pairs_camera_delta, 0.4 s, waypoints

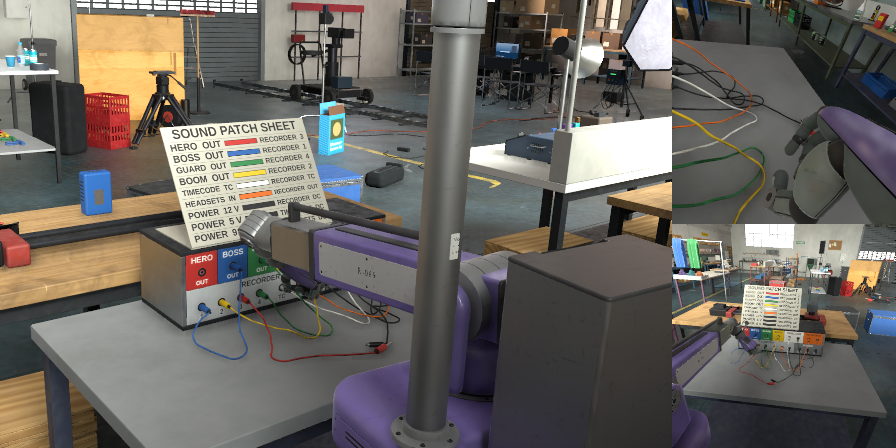R -73 159 1690, -10 75 66, 99 7 7, 7, tips 18 30 104, 18 66 105, 6 36 87, -9 31 78, -18 32 70. Base. Camera 751, 4 -96 -28

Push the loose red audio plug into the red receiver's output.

position x=+94 y=+52 z=-21 rotation rx=-1.7 ry=+26.4 rz=+5.1 grip=-1 thumb thumb_x=-1 thumb_y=-1 thumb_z=+0 index index_x=-1 index_y=+0 index_z=+0 middle middle_x=+0 middle_y=+0 middle_z=+0 ring ring_x=+0 ring_y=+0 ring_z=+0 little little_x=+1 little_y=+0 little_z=+0 | base forward=+0 left=+0 turn_left=+0.0
